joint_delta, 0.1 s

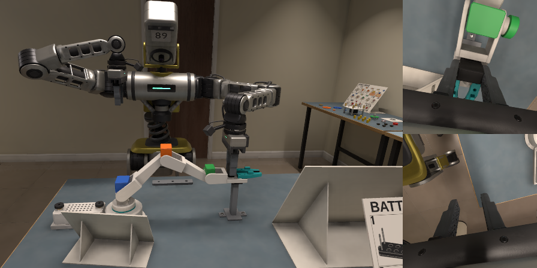R joints 113 50 -65 140 -47 103 13, 208 -161 327, 0 0 -100, 100 -6 0, 35. L joints 91 42 -90 86 -89 91 -46, 505 218 168, 0 0 -100, -100 0 0, 33. Torso joints 475. Base. Camera 1268 3 513, -95 14 -28, 14 99 4

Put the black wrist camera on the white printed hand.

L501499500501501501502517 B500500500
